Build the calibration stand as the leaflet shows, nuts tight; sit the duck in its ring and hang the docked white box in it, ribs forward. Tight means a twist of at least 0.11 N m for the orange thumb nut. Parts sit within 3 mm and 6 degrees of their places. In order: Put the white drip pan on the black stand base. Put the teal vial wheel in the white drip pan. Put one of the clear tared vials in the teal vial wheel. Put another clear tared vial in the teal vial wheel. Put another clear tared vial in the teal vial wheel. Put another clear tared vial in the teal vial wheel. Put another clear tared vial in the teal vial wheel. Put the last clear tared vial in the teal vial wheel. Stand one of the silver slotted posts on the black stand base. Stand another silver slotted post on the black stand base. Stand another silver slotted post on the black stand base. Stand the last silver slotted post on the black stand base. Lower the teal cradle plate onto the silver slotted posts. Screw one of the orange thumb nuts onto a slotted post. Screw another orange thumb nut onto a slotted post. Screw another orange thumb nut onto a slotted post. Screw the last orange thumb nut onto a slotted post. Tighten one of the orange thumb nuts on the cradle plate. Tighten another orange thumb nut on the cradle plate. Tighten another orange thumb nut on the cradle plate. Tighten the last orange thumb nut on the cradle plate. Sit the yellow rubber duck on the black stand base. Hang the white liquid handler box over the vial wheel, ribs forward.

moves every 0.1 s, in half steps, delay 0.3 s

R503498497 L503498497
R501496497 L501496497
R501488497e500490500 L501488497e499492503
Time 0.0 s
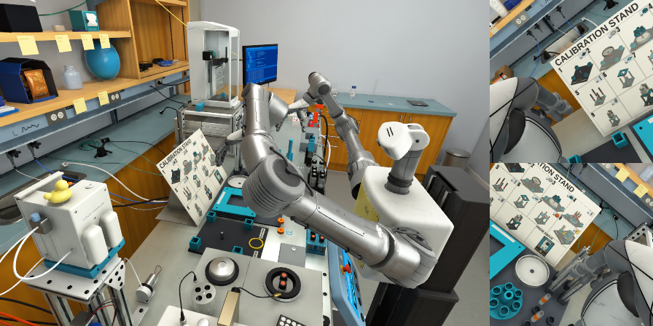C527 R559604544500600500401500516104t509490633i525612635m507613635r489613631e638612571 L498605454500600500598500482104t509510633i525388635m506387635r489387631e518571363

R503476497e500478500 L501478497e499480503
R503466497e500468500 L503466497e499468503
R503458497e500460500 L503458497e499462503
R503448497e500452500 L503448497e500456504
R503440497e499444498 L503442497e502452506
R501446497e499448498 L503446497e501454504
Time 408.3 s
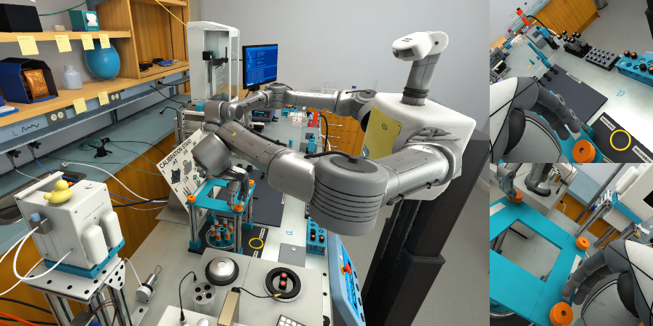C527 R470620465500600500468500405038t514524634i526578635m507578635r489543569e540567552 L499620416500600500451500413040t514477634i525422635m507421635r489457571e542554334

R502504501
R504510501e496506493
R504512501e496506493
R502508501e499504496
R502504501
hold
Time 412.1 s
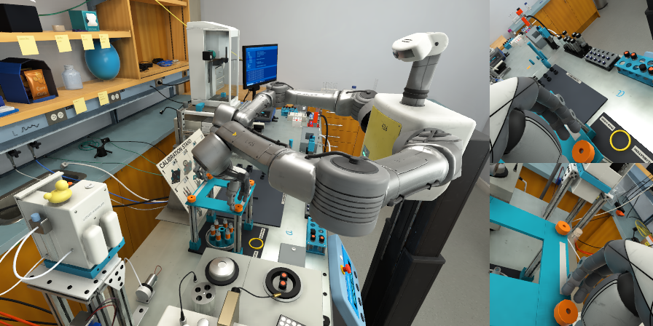C527 R471623465500600500437500422041t514522634i526579635m506579635r489543570e542566555 L499620416500600500451500413040t514477634i525422635m507421635r489457571e543554334

R502486501
R504480501
R504478501
R504482501
R502488501
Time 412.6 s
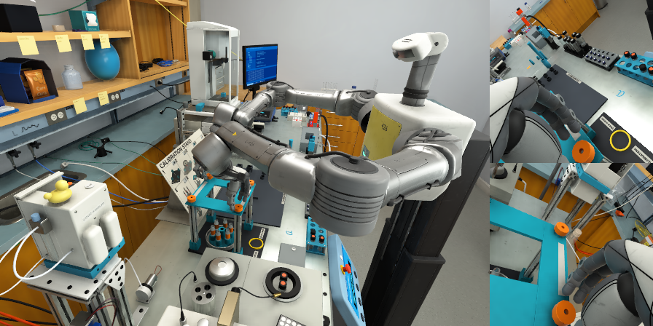C527 R471621465500600500437500422040t514523634i526579635m506579635r489544571e542566555 L499620416500600500451500413040t514477634i525422635m507421635r489457571e542554334

R502494501
hold
hold
R504494501e497492495 L502494501e494496508
R504480501e497480495 L502480501e494482508
R502462501e497466495 L502462501e494468508
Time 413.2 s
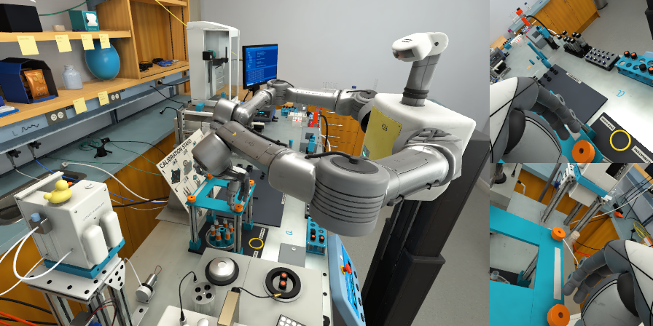C527 R471618465500600500437500422040t514523634i526579635m506579635r489544571e542564555 L499620416500600500451500413040t514477634i525422635m507421635r489457571e542554334

R504450499e497460495 L504450501e495460505
R504444499e497454495 L504446501e495456505
R504446501e497454495 L504446501e495456505
R502456501e497456495 L502454501e494458508
R502472501e497470495 L502472501e494470508
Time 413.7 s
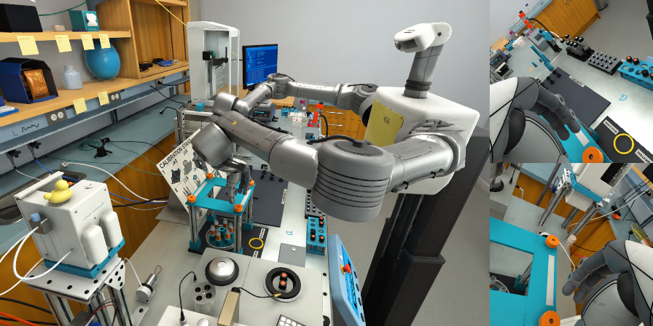C527 R471610465500600500437500422040t514523634i526579635m506579635r489544571e542557555 L499612416500600500451500413040t514477634i525422635m507421635r489457571e543548334

Re497488495 Le492490508
L502498500
hold
hold
hold
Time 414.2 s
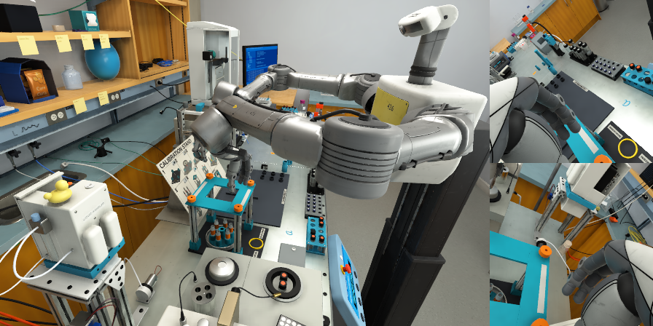C527 R471603465500600500437500422040t514523634i526579635m506579635r489544571e542548555 L499605416500600500451500413040t514477634i525422635m507421635r489457571e542538334

B500502499
B500510495
B498522488
B497535480
L503498489500500500500 B497546474
B497555469
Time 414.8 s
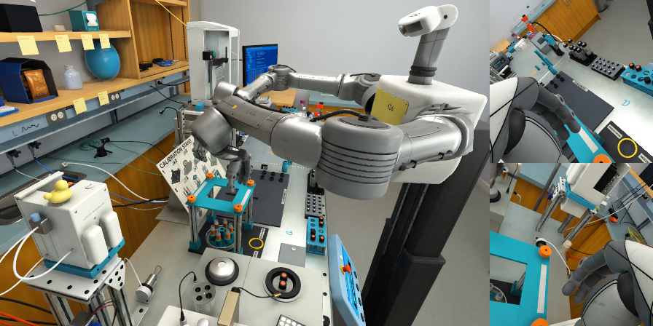C527 R471603466500600500437499422040t514523634i526579635m506579635r489544571e543548554 L499605416500600500451500413040t514477634i525422635m507421635r489457571e542538333

B496561466
B495562465
B496560466
B496556469
B497548473
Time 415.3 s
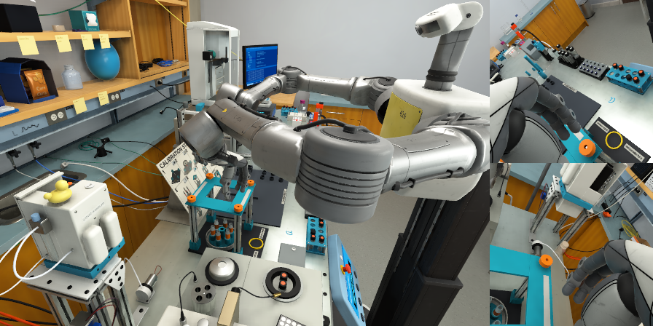C527 R473603457500600500430500429040t514523634i526579635m506579635r489544571e553548539 L496604405500600500443500418040t514477634i525422635m507421635r489457571e531538319

B497538479
B498525486
B499512494
hold
hold
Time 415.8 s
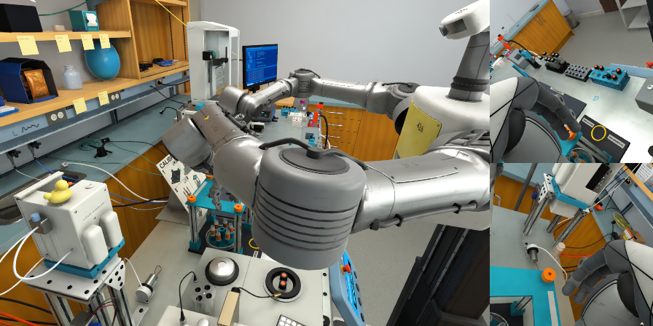C527 R474603448500600500423500436040t514523634i526579635m506579635r489544571e562548522 L491605394500600500434500425040t514477634i525422635m507421635r489457571e517538306

hold
hold
hold
R523480506500496500500 L497470495498478501500t500503500i500497500m500497500
R547466523500492500500 L490442494496456502500t499506499i500493500m500494500
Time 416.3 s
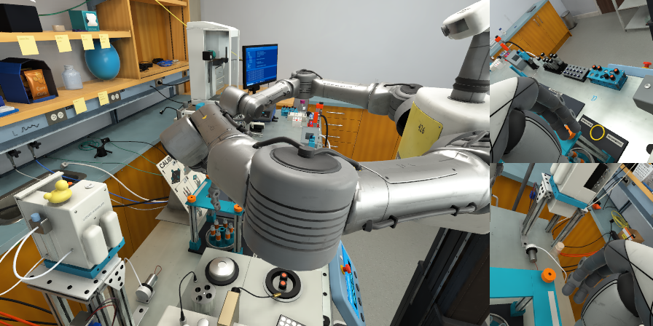C527 R474603448500600500422499437040t514523634i526579635m506579635r489544571e563548520 L491604394500600499433500425040t514477634i525422635m507421635r489457571e516538304

R576466541500490500500 L478424482496436504500m500494500
R599480551500488500500 L462426468496426504500t499504500i500496500e537444457
R606486557500486500500 L442434455496422504500
R604488558499486498500 L429444446496420504500
R598488558501486497500 L421460441493420504500
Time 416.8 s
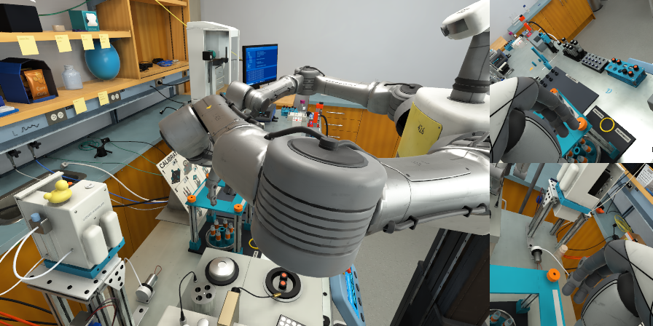C527 R481598451499600500425500434040t514523634i526579635m506579635r489544571e569545526 L487596391499600497456497410051t513482634i525416635m507416635r489457571e520532298

R596486559501486497500e587470546 L418468438493420504500
R596480559500486496500 L419468440494418505500
R598474559500488496500 L421462443495418507500e510472502
R598476559501488497500 L419456449493418508500
R590480556499488498500 L417454454492420506500
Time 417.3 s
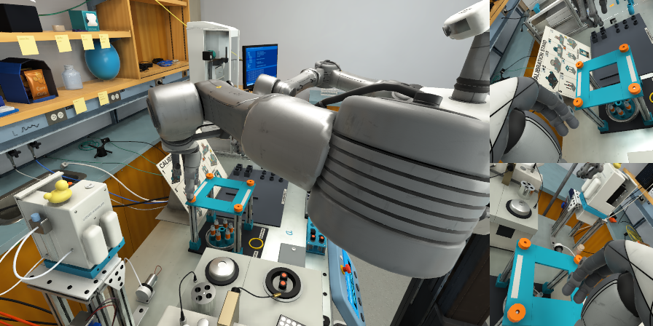C527 R507595466498600500434499425040t514523634i526579635m506579635r489544571e592540542 L469583377501600492525492404054t513484634i525414635m507414635r489457571e529521289

R572494547499490498500 L414452458492420506500
R550508533 L412450461492420506500
R526510516500496496500 L412446466491418504500e467474572
R510504506501498497500 L414442467491418504500e463472588
L417442467490420507500e458480599
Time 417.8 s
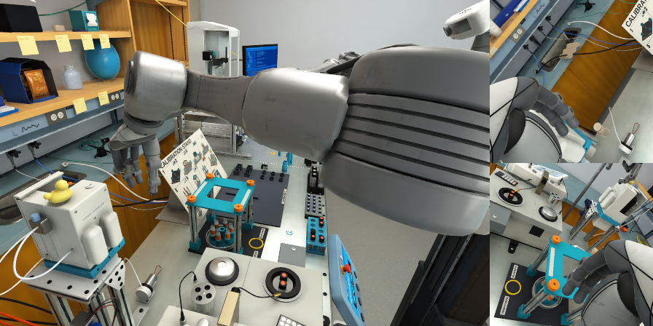C527 R529590479498600500441499419040t514523634i526579635m506579635r489544571e617533549 L448572364505599489583490445054t513484634i525414635m507414635r489457571e529515292

R504498498 L420446468489420505500e455492616
L423454471491424504500e451506631
L425466475491430504500e452526651
L443494479491444504500e460542636
L469524486493458504500e471546599
